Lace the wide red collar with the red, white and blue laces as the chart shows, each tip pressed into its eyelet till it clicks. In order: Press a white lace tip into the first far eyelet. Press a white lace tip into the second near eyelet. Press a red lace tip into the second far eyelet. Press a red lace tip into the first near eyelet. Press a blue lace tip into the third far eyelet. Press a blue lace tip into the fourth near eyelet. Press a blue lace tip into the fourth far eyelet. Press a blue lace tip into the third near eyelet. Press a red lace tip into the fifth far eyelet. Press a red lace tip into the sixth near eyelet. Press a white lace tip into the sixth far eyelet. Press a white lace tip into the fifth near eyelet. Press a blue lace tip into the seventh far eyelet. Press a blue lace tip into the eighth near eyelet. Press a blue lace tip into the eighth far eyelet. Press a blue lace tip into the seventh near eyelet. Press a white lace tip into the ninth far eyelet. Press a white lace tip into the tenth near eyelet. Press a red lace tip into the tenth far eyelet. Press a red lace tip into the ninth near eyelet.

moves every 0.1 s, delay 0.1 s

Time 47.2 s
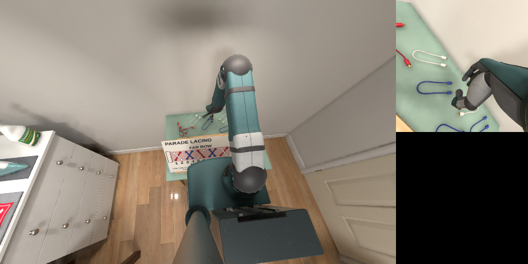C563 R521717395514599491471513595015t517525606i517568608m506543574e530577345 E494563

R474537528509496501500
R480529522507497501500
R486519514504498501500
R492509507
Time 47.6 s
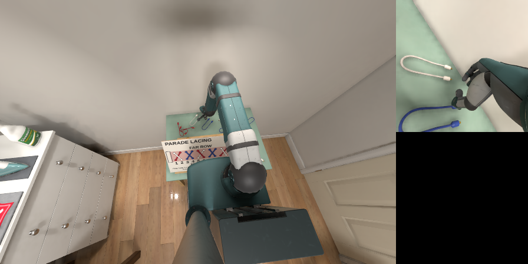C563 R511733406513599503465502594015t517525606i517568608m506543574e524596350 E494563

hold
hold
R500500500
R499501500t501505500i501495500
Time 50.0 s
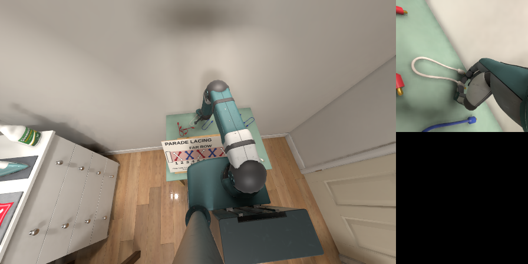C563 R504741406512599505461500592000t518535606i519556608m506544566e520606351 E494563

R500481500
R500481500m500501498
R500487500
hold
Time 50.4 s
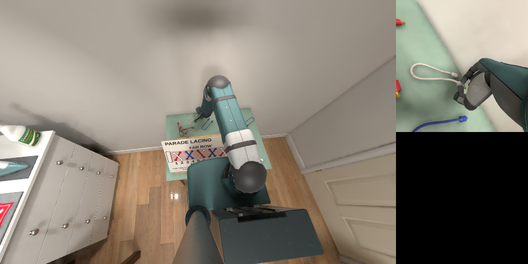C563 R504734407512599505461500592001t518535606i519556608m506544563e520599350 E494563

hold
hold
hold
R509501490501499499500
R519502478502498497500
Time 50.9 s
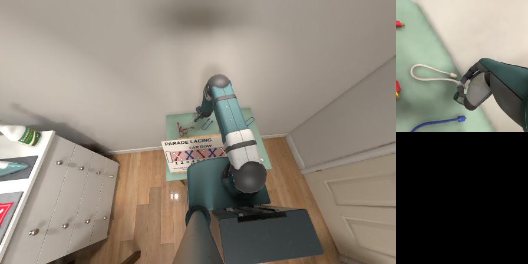C563 R505734406512599505460500592001t518535606i519556608m506545563e520598350 E494563

R529502466503497495500
R536502457503496493500t499504498m500501500
R541503453504496492500t500503499i501495497
R541505456503497492500t500504498i501494496
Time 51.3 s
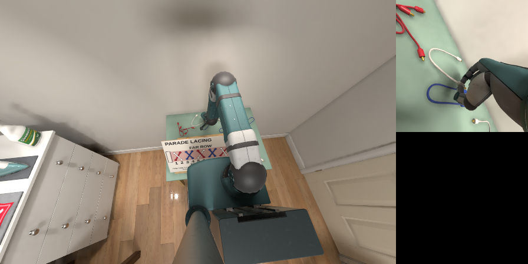C563 R518734391520598510456500590001t518535606i519556608m506545563e524595350 E494563

R539511472502501494500t500505498i501493496
R536517490501505497500
R528517501500506499500t500504498
R519512505500504500500t500502499i501496498
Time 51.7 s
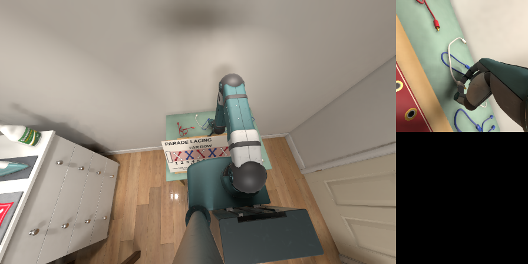C563 R533739382526596512459500591001t518534606i519556608m506545563e533599352 E494563

R510506504500502500500t500501499i501497498m500499501
Rm500499502
hold
Rt499501500
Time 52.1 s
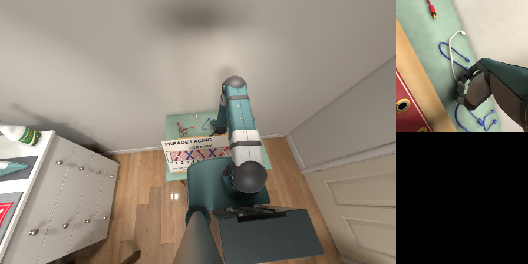C563 R536742383527596512461500592001t518534606i519557608m506545563e537602353 E494563

hold
R500500500500500500500
Rm500500501
Rt500501500i500498499
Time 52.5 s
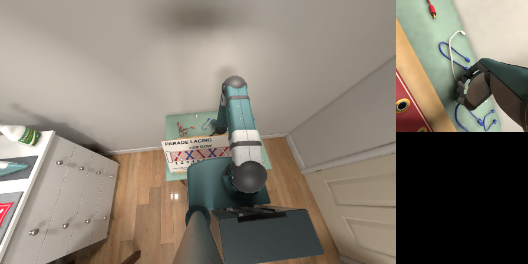C563 R536742383527596511461500592001t518534606i519557607m506544564e537602353 E494563

Rt501500500i500501500m500500499
Rt500497500i500503500m500500499
Rt500495500i500504500
Rt499494500i499507500m500499503
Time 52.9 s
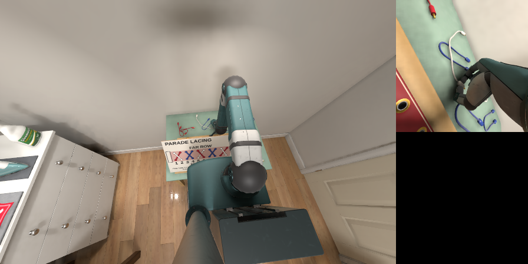C563 R536742383527596511461500592004t518532606i519559608m506544564e537602353 E494563

Rt500497500m500500506
Ri499504500m500499507
Rt500501500m500500506
Rm500500504
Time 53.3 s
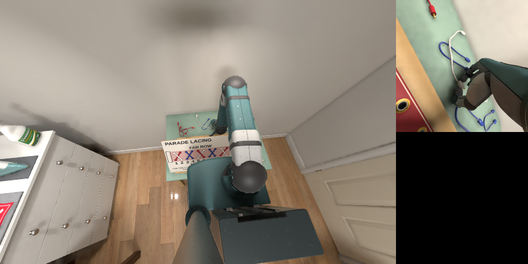C563 R536742383527596511461500592011t518528606i518565608m506543570e537602353 E494563

Rm500500503
R500497500
R500491500
R500485500
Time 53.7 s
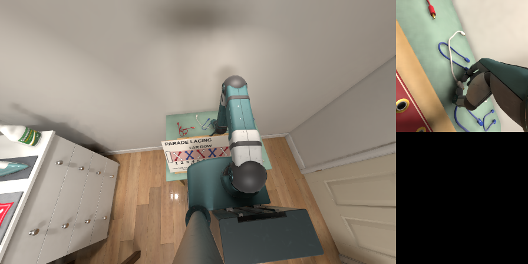C563 R536741383527596512461500592010t518529606i518565608m506543574e537602352 E494563

R500483500
R500486500497506505500
R499493500491517512500
R499499499488525517500
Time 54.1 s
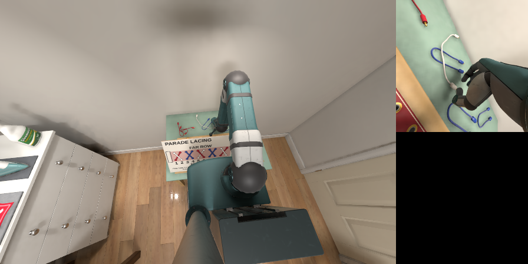C563 R536735382523597507467501594010t518529606i518565608m506543574e537595351 E494563

R498500499487529518500
R498500499486531518500
R499499499486532516500
R499500499486532515500
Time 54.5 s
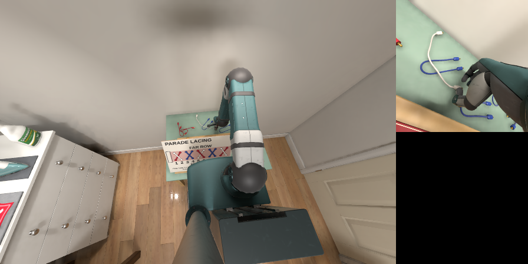C563 R534735381494599484507517598010t518529606i518565608m506543574e539591351 E494563

R498500499487532513500
R498500498487533512500
R498500498487534510500
R498500498486534509500
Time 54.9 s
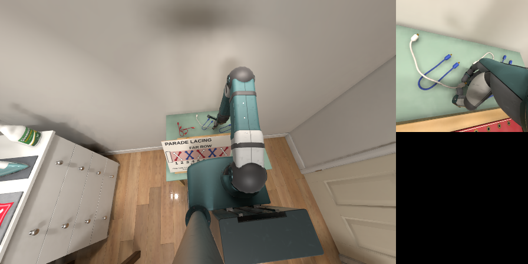C563 R532735380466591475546539580010t518529606i518565608m506543574e540590350 E494563

R498500499486534507500
R498499498486534505500
R497499498486535503500
R497499499486535501500
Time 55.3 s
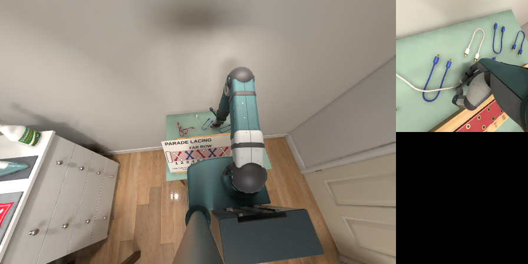C563 R530734379446582480572557540010t518529606i518565608m506543574e539590350 E494563

R497500498486535500500
R496499498485535497500
R496499498485534495500
R495499499486534493500
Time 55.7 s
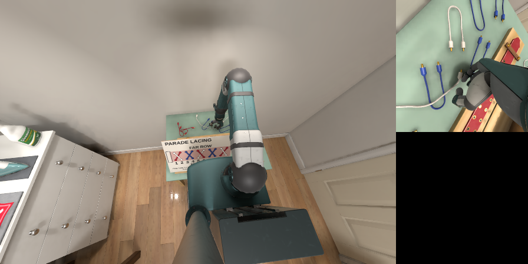C563 R528734379440580493580559487010t518529606i518565608m506543574e537592351 E494563

R495499499486534491500
R495499499486533489500
R495499500486532487500
R495499500486531485500
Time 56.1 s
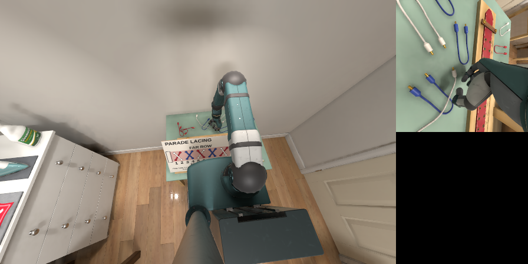C563 R527734379451587503569541439010t518529606i518565608m506543574e534596351 E494563

R496500500486531483500
R496500499488529482500
R496500500489525482500
R497500500492519485500
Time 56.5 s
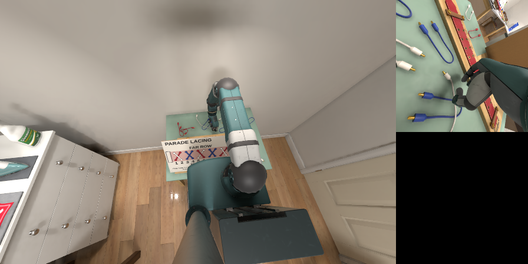C563 R526734379477597502542512410010t518529606i518565608m506543574e529604352 E494563

R497500500494513489500
R499500499497507493500
hold
hold
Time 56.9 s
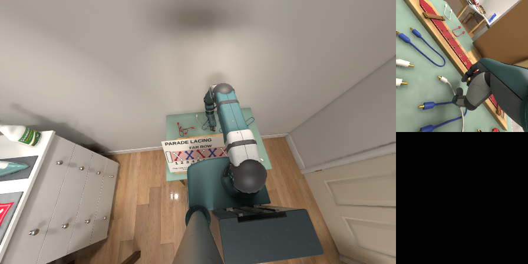C563 R525734378491600497527500404010t518529606i518565608m506543574e527611352 E494563

R501501501500500500500t500501500i500499500
R506508503500502500500t500505500i500495500
R512516504500503500500
R512519503500503500500i501495500
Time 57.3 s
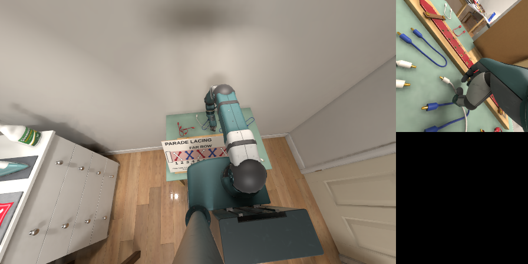C563 R527736379491600498525500403007t518531606i518563608m506543574e528613352 E494563

R507517502t500502500i501495500
R502512501i501495500
R500507501t500496500i500495500
Rt500496500i500495500
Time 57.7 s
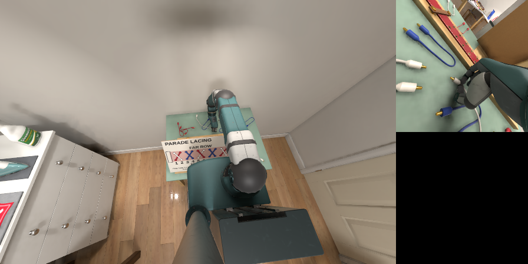C563 R530742380491600497523500403001t518534606i519557607m506543574e530621352 E494563

hold
R500502501i500496501
Ri500496500
hold
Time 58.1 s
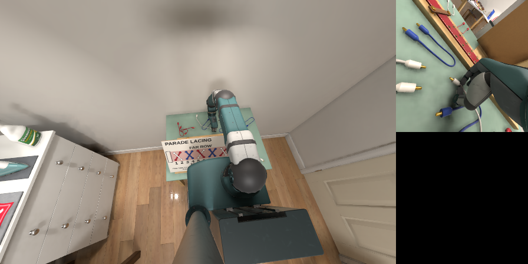C563 R530742380491600497523500403002t518531606i519553607m506543574e530621352 E494563

Ri501496500
hold
Rt500503499i500499500
R500502501500500500500t500507498i500497498m500500497
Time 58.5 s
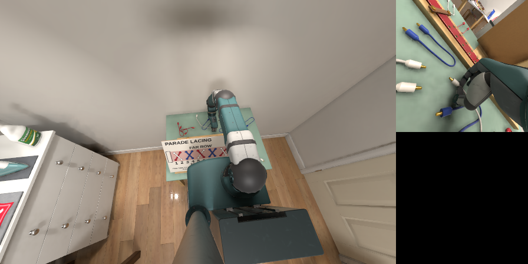C563 R530742380491600498523500403000t518531606i520549607m506543574e530621352 E494563

Rt501509497i501495497
R500500500t501508497m500500497
R500497500i501494497m500500497
R501491500t500507497i501493497m500500497
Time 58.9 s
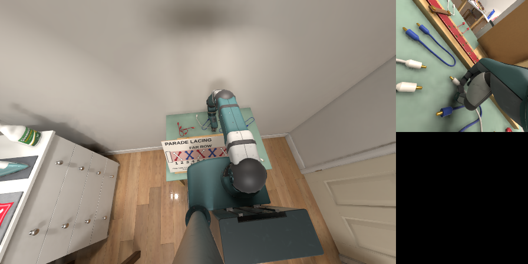C563 R530742380491600498523500403000t518535606i520549606m507543571e530621352 E494563

R501486500i501493496m500500497
R500482500t501508497m500500497
R500481500t501508496i501493495m500500497
R500487500m500500497
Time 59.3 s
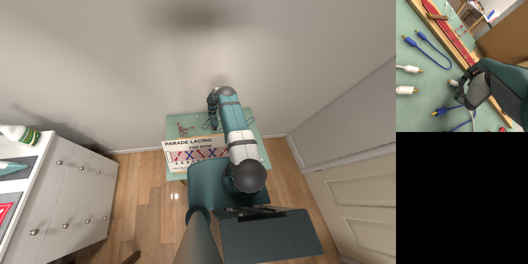C563 R530736380491600498523500403000t518535606i520548607m507544567e530616353 E494563

R500495500m500500497
hold
Rm500501498
hold
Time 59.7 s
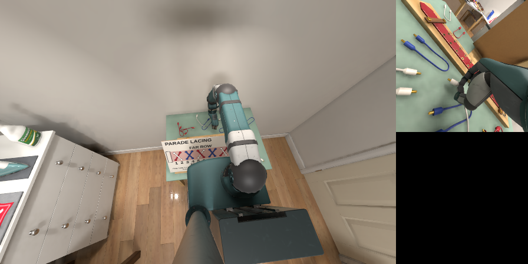C563 R530734380491600498523500403000t518535606i520548607m507544564e530612353 E494563

R500498500m500501499
R497487504501499500500
R492474509504498501500
R481469520514496502500
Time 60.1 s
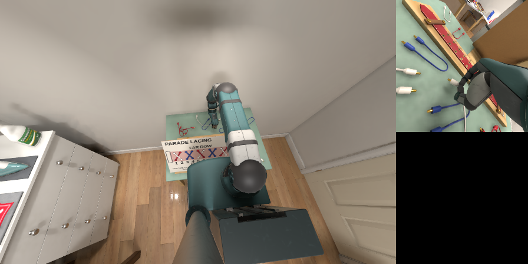C563 R529730381491600499524501403000t518535606i520548607m507545563e530611352 E494563

R470471530523494503500
R463473536527493504500
R461473537528493505500
R463474537528493506500
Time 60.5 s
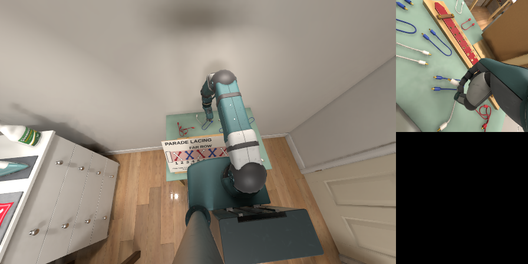C563 R516718395484594530531533411000t518535606i520548607m507545563e524593349 E494563

R464473537528494507500
R467468534528495507500
R473461528526495507500
R484451517517493504500
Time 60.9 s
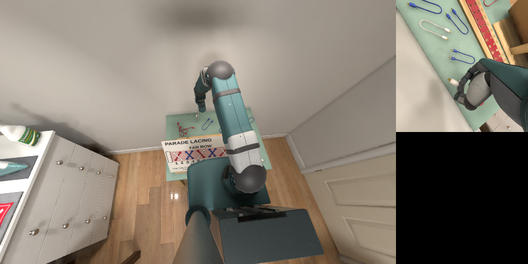C563 R500705411472574562532568434000t518535606i520548607m507545563e518580344 E494563

R494445507506490500500
R501450499500488498500
R506461494498488497500
R512473487494490496500
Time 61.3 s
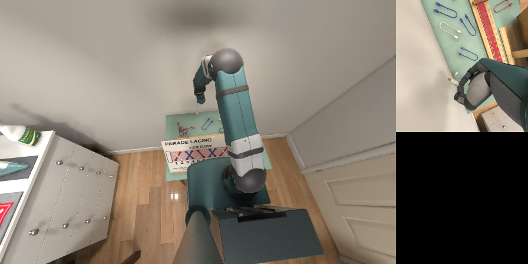C563 R498684413462567564541574446000t518535606i520548607m507545563e519565336 E494563

R518484480490493496500
R525493473488495496500
R531498466487496496500
R538499457487497497500
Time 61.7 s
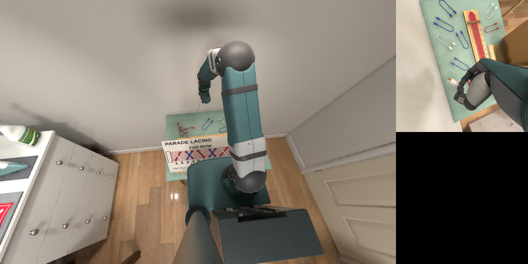C563 R505678405461576552550565442000t518535606i520548607m507545563e524557331 E494563

R544500450486499498500
R549500445485501499500
R549500444485503499500
R545500448485503500500
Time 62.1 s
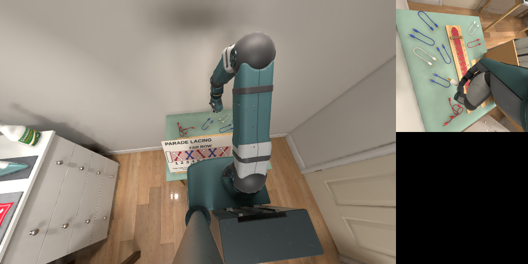C563 R525678382462586533553550431000t518535606i520548607m507545563e532551326 E494563

R539500453484503501500
R532501461484503502500
R525502469485502503500
R518508477485500504500
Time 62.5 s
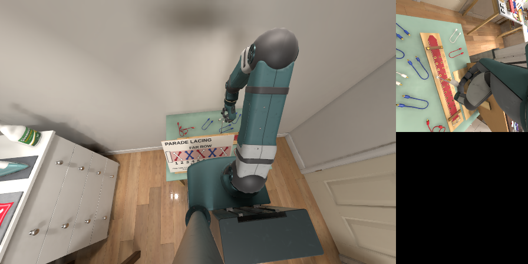C563 R542678362461591516549535420000t518535606i520548607m507545563e541547323 E494563

R508517484485497504500
R484527489485489505500
R459533492486480505500
R443530493486475505500
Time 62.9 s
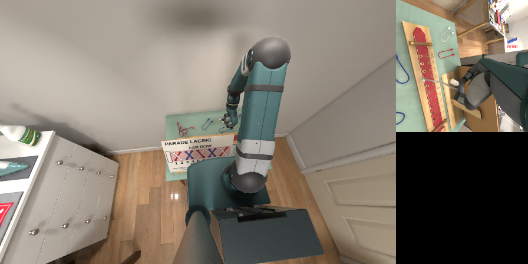C563 R540686355455589492556521420000t518535606i520548607m507545563e544555331 E494563

R439525493485473505500
R440525493485473505500
R444528493485474505500
R448534493484477504500
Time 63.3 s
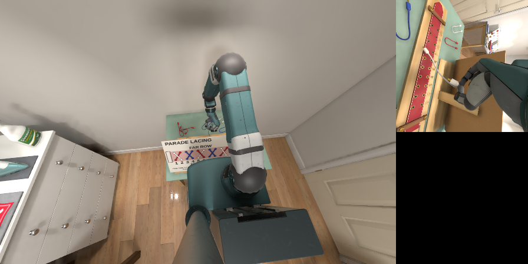C563 R518696351458582460579511440000t518535606i520548607m507545563e524572341 E494563

R453540494484479503500
R462548496484483503500
R471552497485486502500
R484544498489492501500
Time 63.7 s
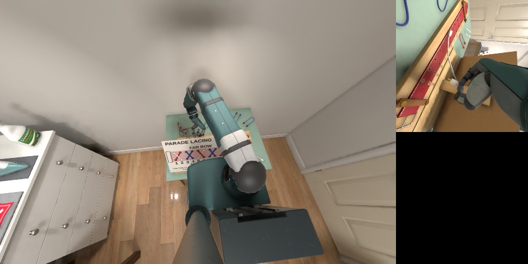C563 R498711347472567431594503465000t518535606i520548607m507545563e505599345 E494563

R495531499494497500500
R501516501
hold
hold
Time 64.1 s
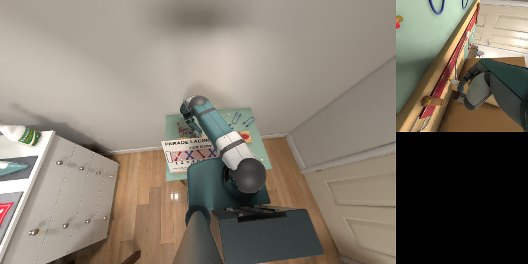C563 R493725346478558422596500472000t518535606i520548607m507545563e501621344 E494563

hold
hold
hold
hold
R499502499
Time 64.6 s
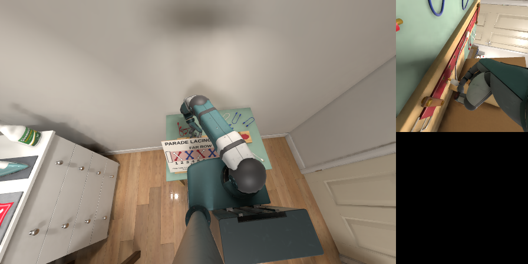C563 R493725346477559422596500472000t518535606i520548607m507545563e501621344 E494563

R498504498
R499506498
R499506499500500500500
R500505500
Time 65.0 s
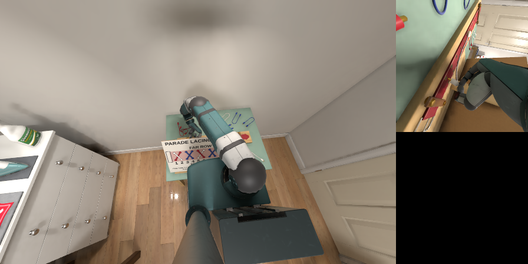C563 R493727345478559422596500473000t518535606i520548607m507545563e501622343 E494563

R500504500
R500503500
R500502500
Rt501507497i502493496
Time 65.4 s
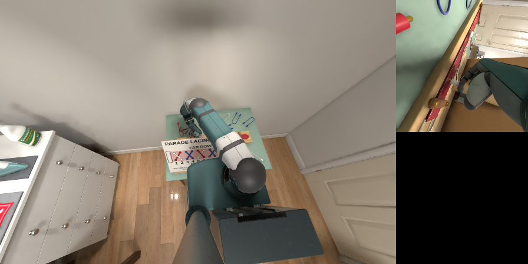C563 R493728345478559422596500473000t518535606i520548607m507545563e501624343 E494563

Rt501508497
R501501503
R502501505500501500500t501508496
R502501507
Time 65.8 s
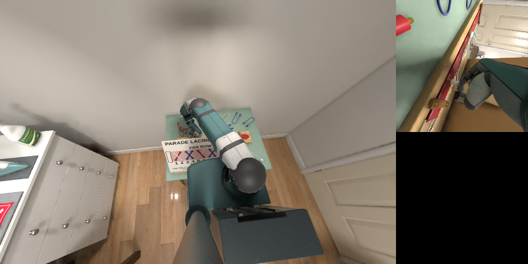C563 R493728346478559422596500472000t518535607i520548607m507545563e501624343 E494563

R502502506500501500500
R502502504500501500500
R501502501
R500504499t500507497i501494496
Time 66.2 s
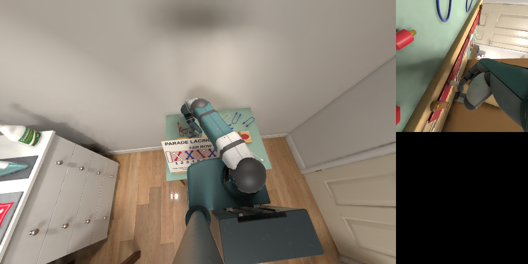C563 R493729348476559423596500471000t518535606i520548607m507545563e502626344 E494563

R500505498t500506498i501495497m500500501
R501505499t500505498i501496498m500500502
R501505500i500495498m500500503
R500505500t501506497i500494497
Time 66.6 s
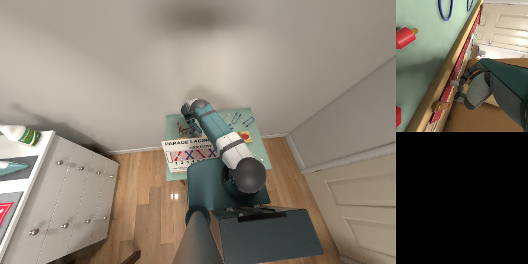C563 R493730348477559423596500471000t517535607i521548607m507545564e502627344 E494563

R499504500t501507497i500494496m500500501
R499504501t501507497m500500499
R499504501500500500500t501508496i500493495
Rm500500498
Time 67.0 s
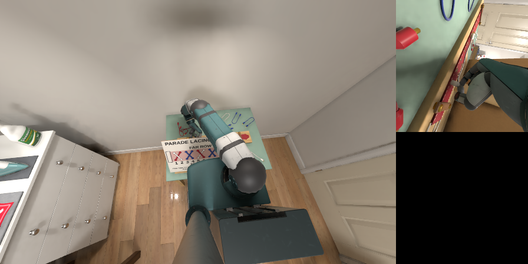C563 R493730347477559423596500471000t517535607i520548607m507545565e502628343 E494563

hold
Ri501492496
Rm500500499
hold
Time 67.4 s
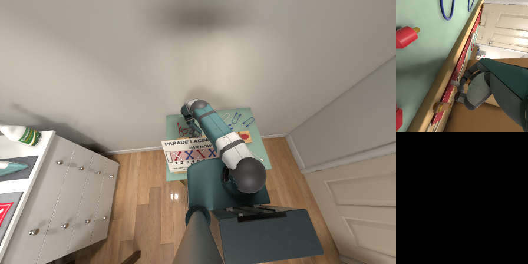C563 R493730347477559423596500471000t517536606i520548606m507545564e502628343 E494563

R500502501t501505498i500498498m500500502
R500501501t501499499i499507500m500497504
R500500501t500495500i498514501m500499509
R500498501t501494501i498514502m500500508
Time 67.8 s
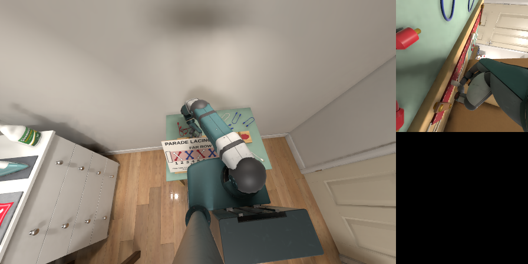C563 R493730347477559423596500471000t517535606i519552606m507543566e502627343 E494563

R501493502t500495501i498511501
R502487504500501500500i499504500m499500502
R502480506t500499500m499500502
R505476507501503499500t500501500i500499500
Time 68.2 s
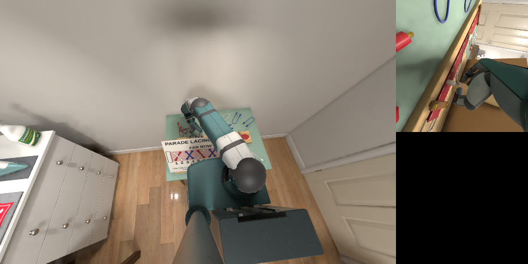C563 R494727349476559423595500470009t517530607i518565608m506544573e503625344 E494563

R517483505509511492500m500500501
R531494502517520485500
R537499500522525481500
R536500499523528479500
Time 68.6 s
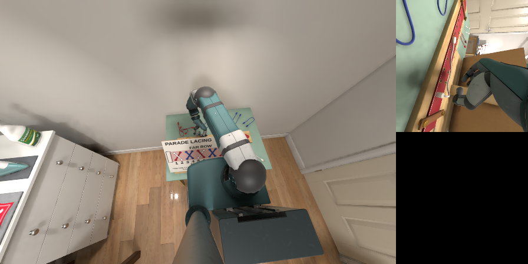C563 R503722351472574439587494451008t518531607i518564608m506543574e508611347 E494563

R534500499522530478500
R533502500521530480500
R529506501519529482500
R525509500516526484500
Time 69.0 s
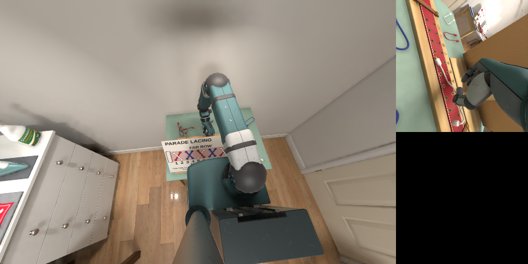C563 R518723353479595478556493417008t518531607i518564608m506543574e518595349 E494563

R517511500511520488500
R511510500507513493500
R505506500503506497500
R501502499501502499500
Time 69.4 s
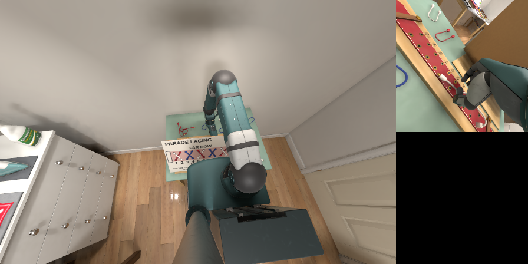C563 R526728354490599497532500405008t518531607i518564608m506543574e524593349 E494563

hold
R499500500
R501501501t500504500i501495500
R508508502500502500500
